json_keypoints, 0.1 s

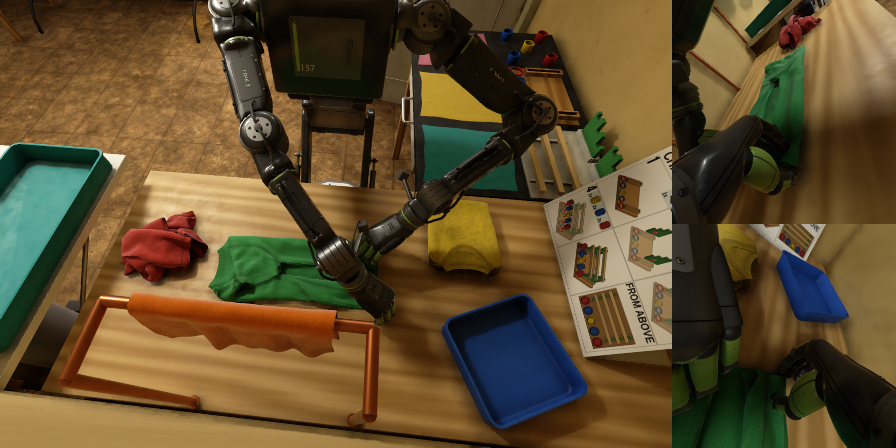R 564 157 16, -2 -6 -100, 34 94 -7, 32, tips 15 23 124, 21 70 125, 4 70 125, -13 70 122, -28 72 109. L 419 157 17, 5 -7 -100, -47 88 -9, 31, tips 15 -23 125, 21 -69 126, 4 -70 126, -13 -70 122, -27 -72 109. Base. Camera 830 92 812, -51 -5 -86, -10 100 0
{"right": {"points": [566.0, 165.1, 135.6, 555.2, 133.2, 17.5, 572.6, 181.6, 14.1], "thumb": [15.1, 23.3, 124.1], "index": [21.0, 70.1, 125.0], "middle": [3.9, 69.7, 125.3], "ring": [-12.5, 70.4, 121.8], "little": [-27.9, 72.3, 109.2]}, "left": {"points": [412.9, 165.7, 136.7, 406.6, 179.3, 14.9, 430.9, 134.3, 19.5], "thumb": [14.6, -23.2, 124.5], "index": [21.0, -69.0, 125.7], "middle": [3.9, -69.9, 125.5], "ring": [-12.5, -69.7, 121.6], "little": [-27.5, -71.9, 109.4]}, "base": [0.0, 0.0, 0.000]}

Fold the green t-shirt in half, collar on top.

{"right": {"points": [565.8, 164.0, 131.5, 557.0, 138.0, 13.1, 569.9, 173.7, 10.5], "thumb": [16.1, 36.3, 121.1], "index": [21.0, 64.1, 124.0], "middle": [3.9, 65.7, 124.3], "ring": [-12.6, 65.1, 121.8], "little": [-27.8, 66.9, 109.2]}, "left": {"points": [413.8, 165.3, 132.8, 409.7, 174.4, 11.5, 429.0, 138.7, 15.0], "thumb": [15.5, -31.2, 122.5], "index": [21.0, -64.0, 124.7], "middle": [3.9, -68.0, 124.5], "ring": [-12.5, -63.7, 121.6], "little": [-27.4, -64.9, 109.3]}, "base": [0.1, 0.0, 0.000]}
